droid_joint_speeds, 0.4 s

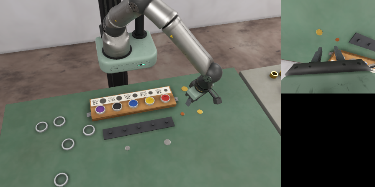R joints -14 41 25 93 -16 63 19, 474 276 73, -19 -9 -98, 43 -90 0, 41. Torso joints 555. Base. Camera 1066 -98 919, -62 14 -77, 22 98 0

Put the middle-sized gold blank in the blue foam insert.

[-0.19, 0.36, -0.04, -0.45, -0.01, 0.21, 0.06, 0.63, 0.000, 0.000, 0.000, 0.000]
